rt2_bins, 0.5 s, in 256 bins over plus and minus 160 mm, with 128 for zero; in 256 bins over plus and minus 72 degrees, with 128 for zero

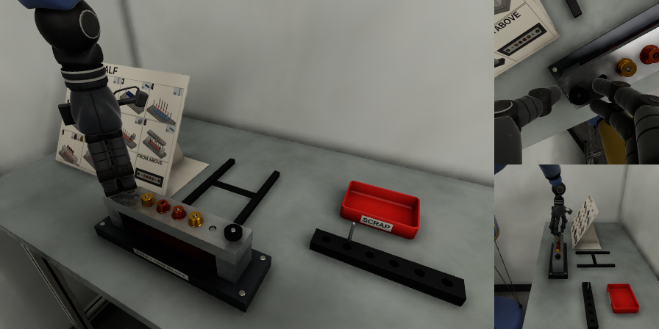R 584 7 129, 0 0 -100, -54 -84 0, 39, tips 0 -31 177, 15 30 178, -15 30 178. Base. Camera 319 -420 435, 74 40 -54, 47 -88 -1

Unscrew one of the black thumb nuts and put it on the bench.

0 129 126 128 128 128 35 190 128 128 128 128 128 128 128 128 128 128 128 128
